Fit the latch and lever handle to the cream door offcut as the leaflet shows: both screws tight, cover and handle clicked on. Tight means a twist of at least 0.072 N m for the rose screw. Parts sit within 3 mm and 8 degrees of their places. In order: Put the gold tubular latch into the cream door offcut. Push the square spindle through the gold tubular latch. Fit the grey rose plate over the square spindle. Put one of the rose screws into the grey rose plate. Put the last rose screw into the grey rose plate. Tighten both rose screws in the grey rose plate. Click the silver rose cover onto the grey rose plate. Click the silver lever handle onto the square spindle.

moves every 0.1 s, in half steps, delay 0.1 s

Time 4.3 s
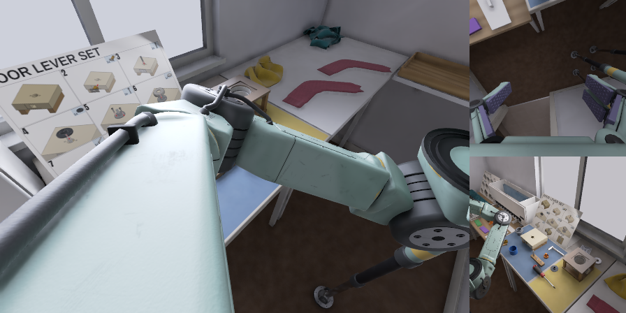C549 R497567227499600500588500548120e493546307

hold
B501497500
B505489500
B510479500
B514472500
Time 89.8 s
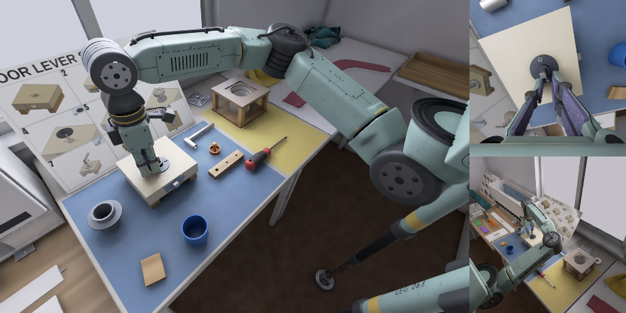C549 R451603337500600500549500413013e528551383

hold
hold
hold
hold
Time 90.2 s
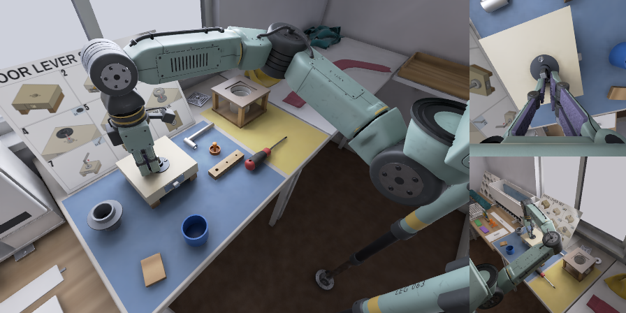C549 R451603337500600500549501413008e528551383

R500500500500502500500
R500500500500518500500
R500500502500538500500
R500500502498550500500e502488498
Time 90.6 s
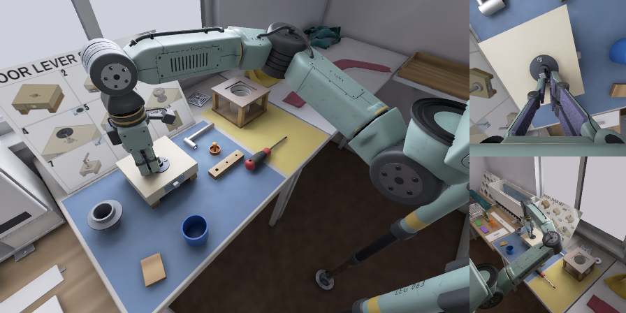C549 R450603337500600500541501409008e528551383

R500500502498554500500
R500500504500554500500
R500500504500552500500
R500500502500534500500
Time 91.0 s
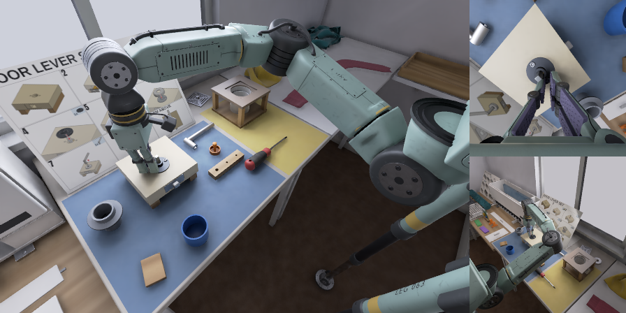C549 R450603337500600500500500400008e529549383

R500500500500514500514
R500500500500504500507
hold
R502500502
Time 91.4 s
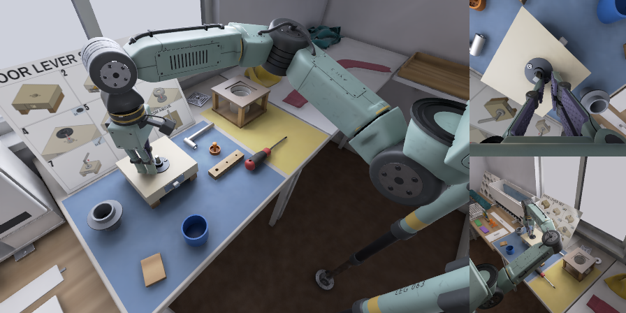C549 R450603337500600499493499400015e528549383

hold
hold
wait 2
R502478502e503482494
R502456502
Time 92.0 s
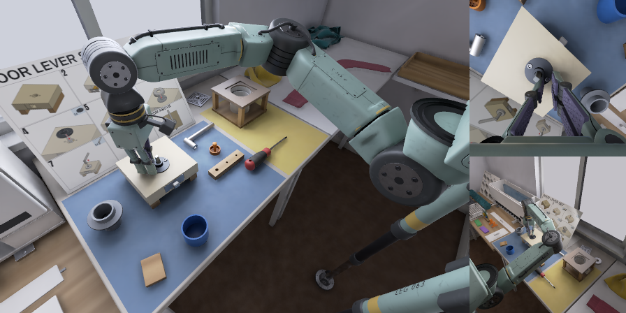C549 R450602338500600500493500400015e529548382

R504446502
R505458510502502500500
R511474535500504500500
R519484560502504502500e536490525
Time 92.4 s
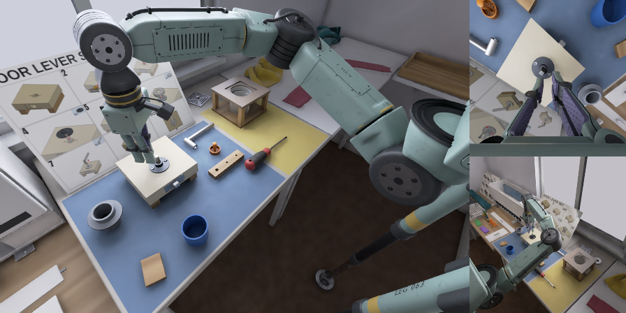C549 R451593341500600500492500400015e531544382

R525490576507506511500e557486537
R527494581514506519540e575484543
R530496593520508528540e590492550
R531498601521508530540e594518554
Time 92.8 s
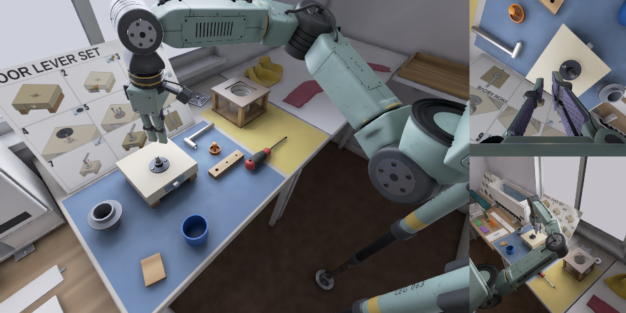C549 R457591358487599509487508401019e546542391

R535500609518508528540e596528553
R535500609512508523540e595526542
R535498609509508517539e590518532
R535498607505508510500e576516523
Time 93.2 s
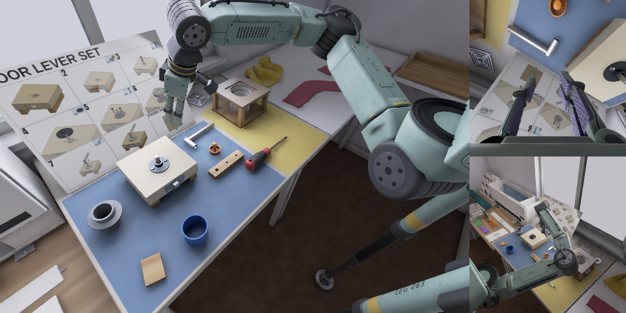C549 R465591381471594520479514403053e566547401

R537500608502508504500e565514516
R537502606498508502500e557518513
R537500608498508502500e551518510
R537500608496508500500e543516508
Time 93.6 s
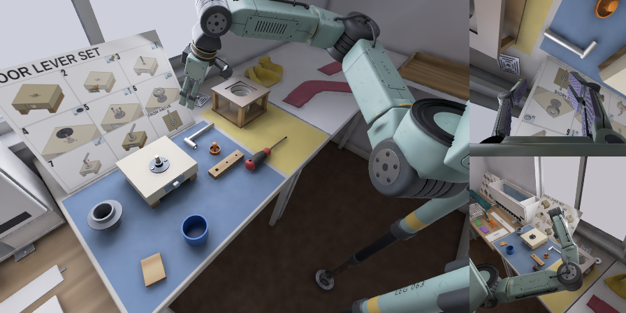C549 R472591404470593521473513405074e579551404

R537500604494508495500e528512504
R537500604493508493500e516510503
R539500606489510487500e498500500
R539502606484510479500
